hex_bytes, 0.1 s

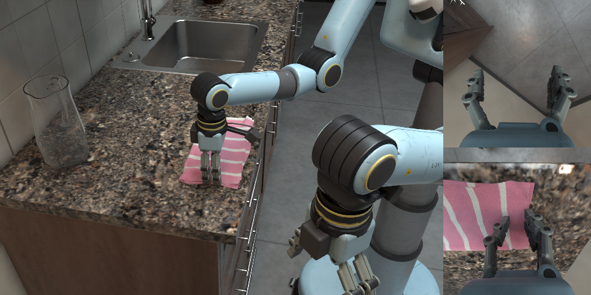R -28 666 770, 0 100 0, -18 0 -98, 28. L 135 503 347, 0 100 0, 53 0 -85, 104. Camera 677, -1 60 80, 100 1 0

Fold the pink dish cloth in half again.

7FF7F9800800800800CA1800800800800800800000
